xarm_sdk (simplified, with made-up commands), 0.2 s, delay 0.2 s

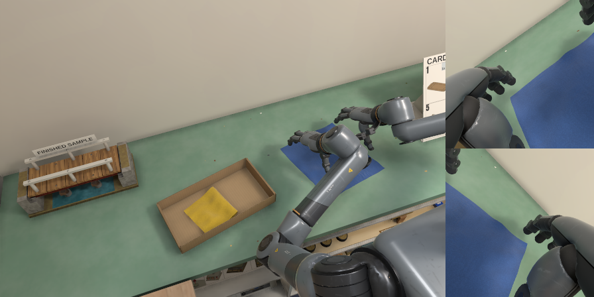R 554 -208 78, 0 0 -100, 99 12 0, 96, tips 17 -31 112, 31 122 113, 6 124 114, -20 124 111. L 535 -32 76, 0 0 -100, -99 -11 0, 96, tips 17 31 112, 31 -123 112, 6 -124 114, -20 -123 110. Camera -50 464 1027, 60 -19 -77, -38 -92 -7
right.set_servo_cartesian([554.4, -208.0, 77.7, 180.0, 0.3, 96.7])
right.set_gripper_position(850)
right.move_thumb(17.3, -31.2, 111.9)
right.move_index(30.9, 122.3, 113.3)
right.move_middle(5.6, 124.0, 113.9)
right.move_ring(-19.7, 123.8, 110.6)
left.set_servo_cartesian([534.8, -32.4, 75.9, -179.8, 0.0, -83.8])
left.set_gripper_position(850)
left.move_thumb(17.1, 30.6, 112.1)
left.move_index(31.0, -123.3, 112.4)
left.move_middle(5.6, -124.1, 113.8)
left.move_ring(-19.7, -123.4, 110.2)

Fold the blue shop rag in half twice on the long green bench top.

right.set_servo_cartesian([553.7, -208.0, 56.0, 179.9, -0.2, 96.2])
right.move_thumb(17.3, -18.2, 118.9)
right.move_index(29.0, 103.4, 124.5)
right.move_middle(5.6, 104.6, 124.2)
right.move_ring(-17.9, 102.0, 121.4)
left.set_servo_cartesian([534.4, -31.5, 55.1, -179.8, 0.1, -83.8])
left.move_thumb(17.1, 18.6, 119.1)
left.move_index(29.2, -102.9, 123.9)
left.move_middle(5.6, -104.2, 124.3)
left.move_ring(-18.0, -104.3, 121.5)
